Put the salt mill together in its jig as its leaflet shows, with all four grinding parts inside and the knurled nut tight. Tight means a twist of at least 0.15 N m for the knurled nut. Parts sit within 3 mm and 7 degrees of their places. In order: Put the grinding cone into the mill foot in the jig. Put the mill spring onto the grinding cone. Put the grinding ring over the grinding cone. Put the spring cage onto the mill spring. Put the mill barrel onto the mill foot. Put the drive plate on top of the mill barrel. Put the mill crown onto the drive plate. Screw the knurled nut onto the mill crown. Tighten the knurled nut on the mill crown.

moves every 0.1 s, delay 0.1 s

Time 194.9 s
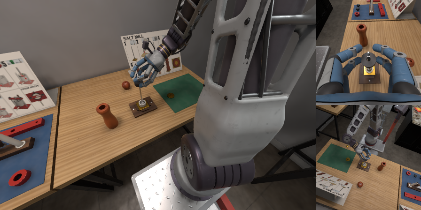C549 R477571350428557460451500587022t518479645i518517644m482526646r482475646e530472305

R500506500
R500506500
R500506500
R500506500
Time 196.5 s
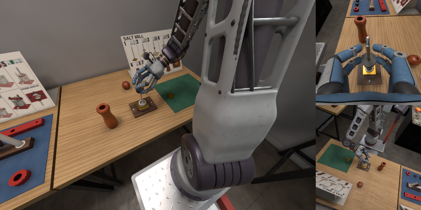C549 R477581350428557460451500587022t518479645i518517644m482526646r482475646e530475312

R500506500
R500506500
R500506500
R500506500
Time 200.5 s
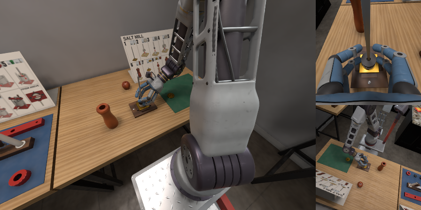C549 R477603350428557460451500587022t518479645i518517644m482526646r482475646e527484329

hold
hold
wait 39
Rt500497501i500504501m500494499r500505499
Rt500492502i500510502m500501500r500498500
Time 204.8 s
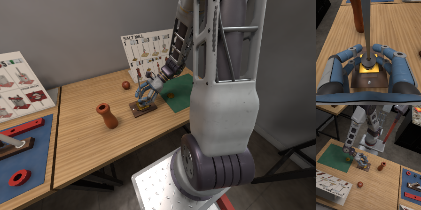C549 R477603350428557460451500587022t518479645i518517644m482526646r482475646e528484329

Rt500488502i500515502m500507500r500493500
Ri500512501m500507500r500492500
Rt500495500m500506500
Rr500497500
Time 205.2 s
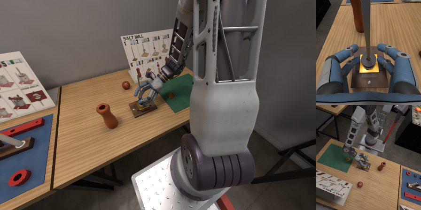C549 R477603350428557460451500587048t518468647i518531646m482532647r482468647e528484329

Rm500501500
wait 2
R501496501
R503491502
R509486505
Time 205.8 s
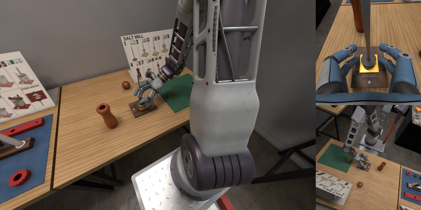C549 R477602350428557460451500587050t518466646i518533646m482534647r482466646e528483328

R515486508t500499500i500501500
R525486512
R530486514m500501500r500499500
R526484511501500498500
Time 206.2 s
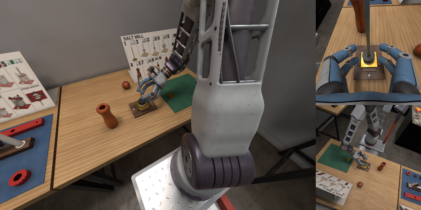C549 R483597353428557460451500587052t518466646i518534646m482534647r482466646e531482326

R515481506502500497500
R507473499503499494500
R504467496504500493500t500499500i500501500m500501500
R503461493504500492500
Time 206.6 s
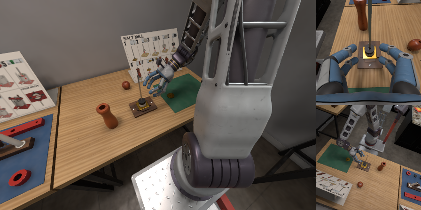C549 R491589356431561461451500587052t518466646i518534646m482534646r482466646e534478319

R504460493504500492500i500502500r500499500
R503459493504500491500
R502460492505500491500
R502465493505499491500
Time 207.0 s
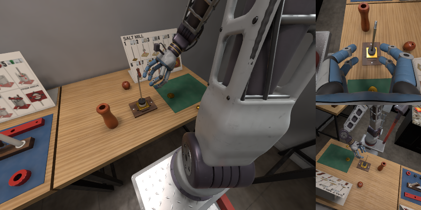C549 R492573353438571466452500588054t518465646i518535646m482535646r482465646e534470300

R501471493504499492500t500499500m500501500r500499500
R496477492505500491500
R489480488506500489500t500499500i500501500m500502500r500498500
R479483484506500488500t500499500r500499500
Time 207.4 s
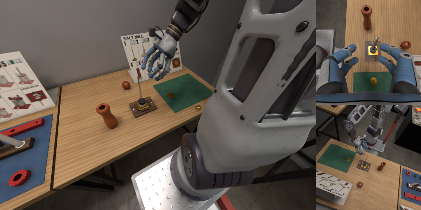C549 R493561350448580471451500587055t518464646i518536646m482535646r482464646e533467285

R471485481506500488500t500499500i500502500r500499500
R465487477506500488500t500499500r500499500
R463488476507500489500t500499500m500501500
R463492478506500489500r500499500
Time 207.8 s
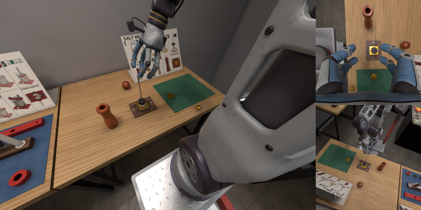C549 R481555342465591480451501587058t518463646i518537646m482537646r482463646e535465270

R465496480506500490500
R466501482505500491500
R467505482504500493500t500499500m500501500r500499500
R467510483503500493500
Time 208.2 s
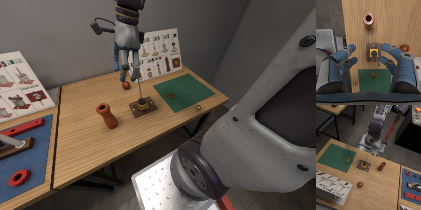C549 R467554334478597488451500587058t518463646i518537646m482537646r482463646e535465269

R467513484504500493500i500501500r500499500
R468516484504500493500
R469519485504500494500
R471521486503500494500
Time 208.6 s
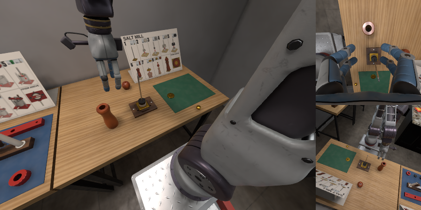C549 R454559327488599493451500587060t518462646i518538646m482538646r482462646e529466274

R474522487503500494500t500499500m500501500r500499500
R479523490503500494500
R484524492503500495500
R489525495502500497500
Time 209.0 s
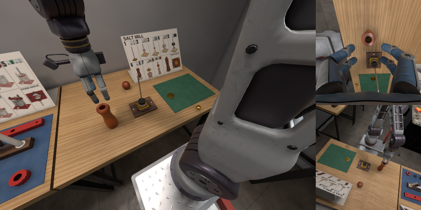C549 R445568322497600498451500587061t518461646i518538646m482538646r482462646e519467279

R493523496501500498500
R495519498
R497515498
R499508499500500500500
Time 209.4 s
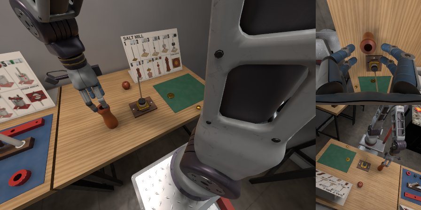C549 R442577321500600499451501587061t518461646i518538646m482539646r482461646e514468281

R500503499
hold
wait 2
R500501500
R500503500
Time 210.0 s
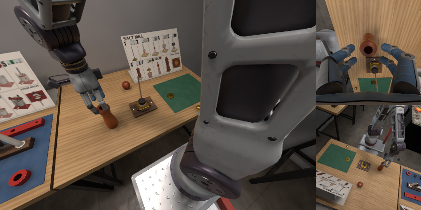C549 R442578321500600499451501587061t518461646i518538646m482539646r482461646e513468281

R501505500
R501507500
R501509500
R500510500
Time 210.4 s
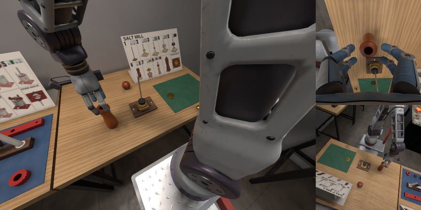C549 R442580321500600499451501587061t518461646i518538646m482539646r482461646e513468282

R501511500
R500511500
R500509500
R500508500
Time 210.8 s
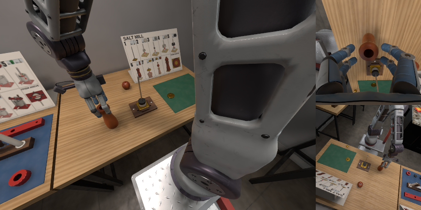C549 R442585321500600499451501587061t518461646i518538646m482539646r482461646e510469283

R500506500
R500504500
R500502500
hold
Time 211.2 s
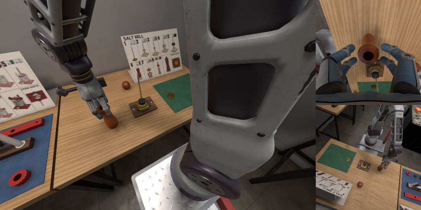C549 R442587321500600499451501587061t518461646i518538646m482539646r482461646e509469284

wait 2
Rt500502500i500498500m500498500r500502500
Ri500497500m500497500r500503500
Rt500506499i500491499m500491499r500509499
Rt500502500i500499500m500498500r500502500
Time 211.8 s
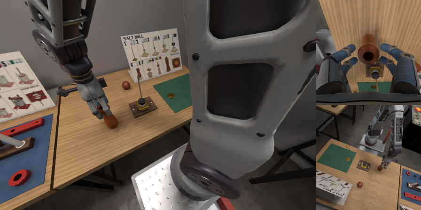C549 R442587321500600499451501587057t518463646i518536646m482536646r482464646e509470284

Rt500504500i500495500m500495500r500505500
Rt500500501i500500501m500500501r500500501
Rt500503501i500496501m500496501r500504501
Rt500506500i500494500m500495500r500506500
Rt500510500i500495500m500495500r500505500
Rt500505500i500495500m500495500r500505500
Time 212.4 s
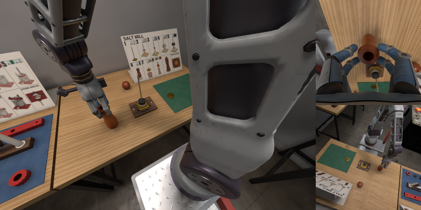C549 R442587321500600499451501587041t518471647i518528646m482529647r482472647e509470284

Rt500505500i500495500m500495500r500505500
Rt500502499i500498499m500497499r500503499
Rt500506498i500493498m500493498r500507498
Rt500510497i500487496m500487496r500512496
Rt500509498i500488497m500488497r500511497
Rt500508498i500489497m500489497
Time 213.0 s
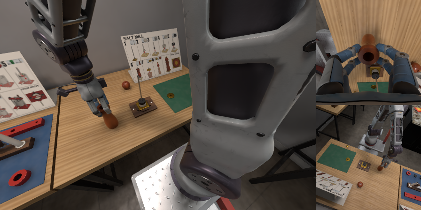C549 R442587321500600499451501587033t519476646i518525646m482525646r482475646e509470284

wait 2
R500496500
R500491500
R499485500
R499482500
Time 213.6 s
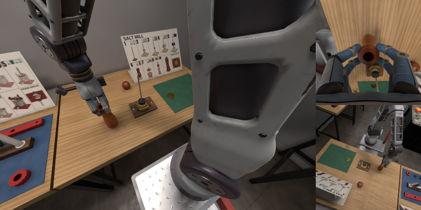C549 R442585321500600499451500587033t519476646i518525646m482525646r482475646e510469283

R500477500
R501472501t499509497i500487496m500487496r500512496
R502469502t499510497i500485496m500485496r500514496
R503469503t500511496m500484495r500515495
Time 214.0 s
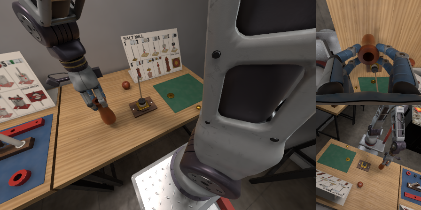C549 R442574321500600499451500587033t519476646i518525646m482525646r482476646e516468280

R504469503r500515496
R505469504
R506469505t499510497i500485495
R507470505
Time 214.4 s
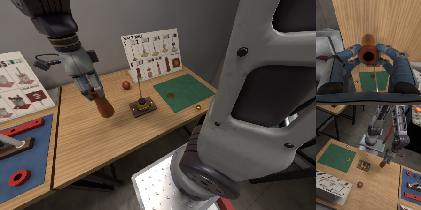C549 R444561323500600499451500587032t519477646i518525646m482525646r482476646e521467278

R507470506
R507471506
R508472507
R508473507
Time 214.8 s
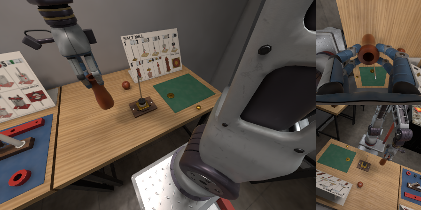C549 R447550325500600499451500587032t519476646i518525646m482525646r482476646e525466276

R509475507
R509476508
R510478509
R511479510
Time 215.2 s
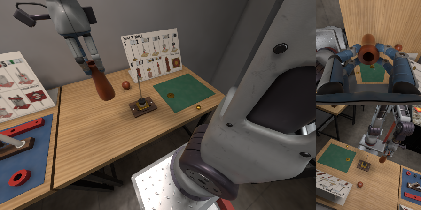C549 R451540328500600499451500587032t519476646i518525646m482525646r482476646e528466274

R513480511
R515480512
R518481515
R520482516
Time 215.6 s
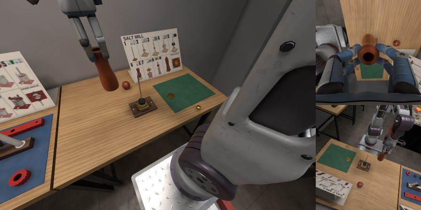C549 R457532333500600499451501587032t519476646i518525646m482525646r482476646e530466273

R521483518
R522485518
R522490519
R522494518
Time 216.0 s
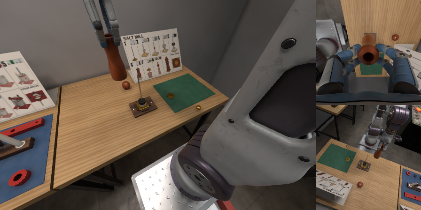C549 R465526340500600499451501587032t519476646i518525646m482525646r482476646e531466273

R522498517
R521500516
R519502515
R516504513
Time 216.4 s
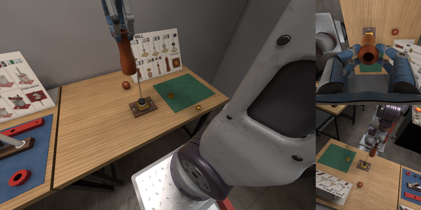C549 R473526347500600499451501587032t519476646i518525646m482525646r482476646e532466273

R513504510
R509504507
R505502504
hold
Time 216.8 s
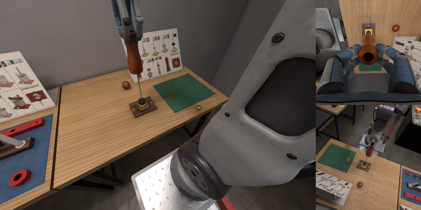C549 R478528350500600499451501587032t519476646i518525646m482525646r482476646e532466273

hold
R500499500
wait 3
R500500500
R500502500
R499504500
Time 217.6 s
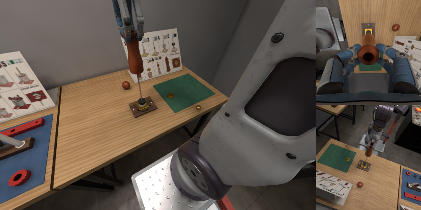C549 R478528351500600499451501587032t519476646i518525646m482525646r482476646e532466273

R499505500
R499505499
R500506499
R500506500
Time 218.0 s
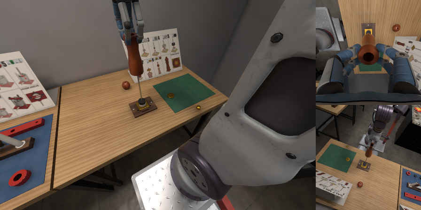C549 R478530350500600499451501587032t519476646i518525646m482525646r482476646e532466273

R500506500
R500506500
R500506500
R500506500
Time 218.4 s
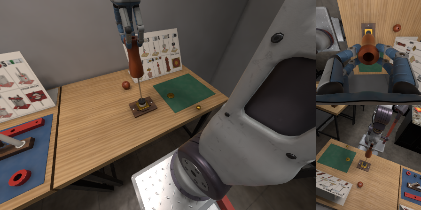C549 R478533351500600499451501587032t519476646i518525646m482525646r482476646e532466274

R500505500
R500505500
R500505500
R500506500
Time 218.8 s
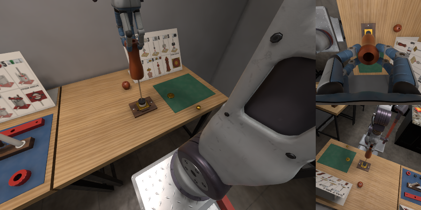C549 R478535351500600499451501587032t519476646i518525646m482525646r482476646e532466274

R500506500
R500506500
R500506500
R500506500
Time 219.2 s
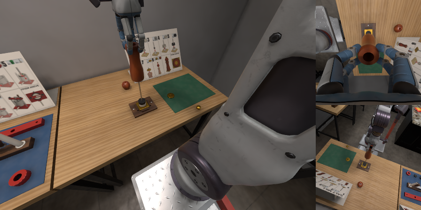C549 R478537351500600499451501587032t519476646i518525646m482525646r482476646e532466274

R501506500
R501506500
R500506500
R500506500
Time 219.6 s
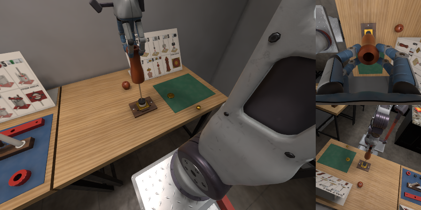C549 R478540351500600499451501587032t519476646i518525646m482525646r482476646e532466274

R500505500
R500505500
R499506500
R500506499
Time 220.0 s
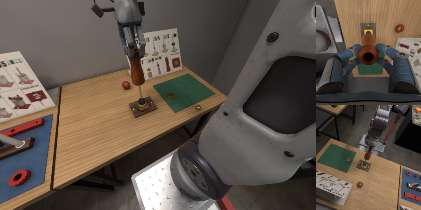C549 R478542351500600499451501587032t519476646i518525646m482525646r482476646e531466274

R500506499
R500505500
R500506501
R500506500
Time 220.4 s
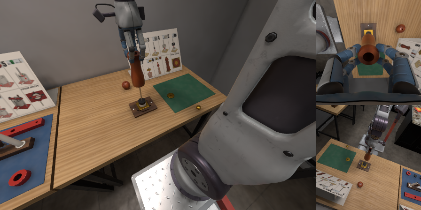C549 R478545351500600499451501587032t519476646i518525646m482525646r482476646e531466275

R500506500
R500505500
R500505500
R500505500
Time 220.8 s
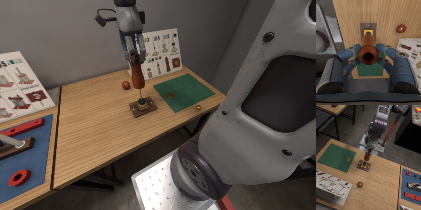C549 R478548351500600499451501587032t519476646i518525646m482525646r482476646e531466275

R500506500
R500506500
R500506499i501485496m501485496r501514496
R500506500i501485496m501485496r501514496
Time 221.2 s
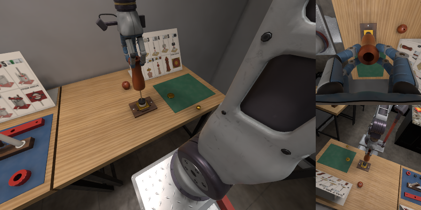C549 R478550351500600499451501587032t519476646i518525646m482525646r482476646e531466275

R500506500i501485496m501485495r501514496
R500506500i501485496m501484495r501514496
R500506500i501485496m501484496r501514496
R500506500i501485496m501485496r501514496
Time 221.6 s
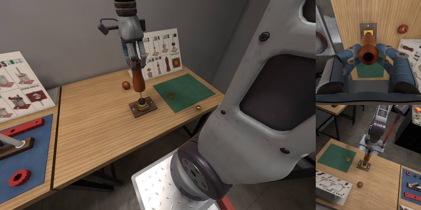C549 R478553350500600499451501587032t519476646i518525646m482525646r482476646e530466276

R500506500i501485496m501485496r501514496
R500506500i501485495m501484495r501514496
R500506500i501485495m501484495r501514496
R501506500i501485495m501484495r501514496
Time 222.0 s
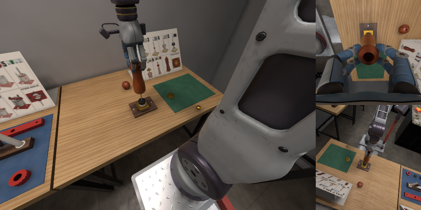C549 R478555351500600499451501587032t519476646i518525646m482525646r482476646e530466277

R501506500i501485496m501485495r501514496
R500506500i501485496m501485495r501514496
R500505500i501485496m501485495r501514496
R500505500i501485495m501485495r501514496
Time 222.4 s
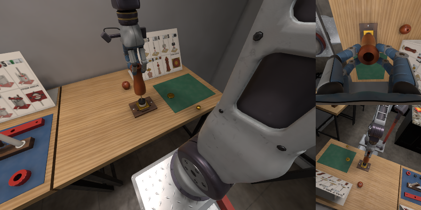C549 R478558351500600499451501587032t519476646i518525646m482525646r482476646e530466277

R500506500i501485495m501485495r501514496
R500506500i501485495m501485495r501514496
R500506500i501485496m501485496r501514496
R500506500i501485496m501485496r501514496
